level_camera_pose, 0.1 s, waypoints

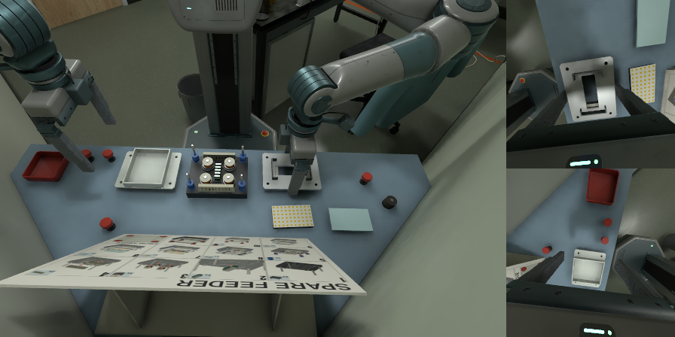R -340 451 372, 1 100 0, 2 0 100, 128. L 113 559 373, 0 100 0, -1 0 -100, 114. Base. Camera 578, 2 83 56, 100 -2 0
R415613343501600500502500600128 L528640343500600500499500400114 B500500500

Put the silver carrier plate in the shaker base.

R415613343500600500502500600128 L527628343500600500498500400103 B501500500
